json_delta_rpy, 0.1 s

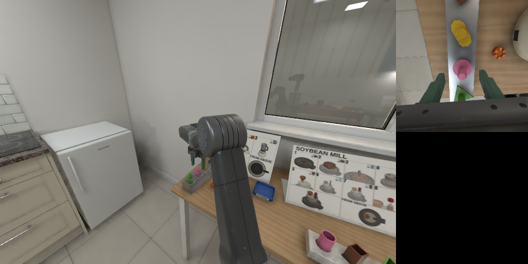R 438 435 120, 1 0 -100, 3 -100 0, 60. Base. Camera -94 56 595, 76 54 -37, 58 -81 0

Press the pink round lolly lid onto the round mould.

{"arm": {"position": {"x": -0.1, "y": -0.2, "z": -8.2}, "grip": 0.35}}
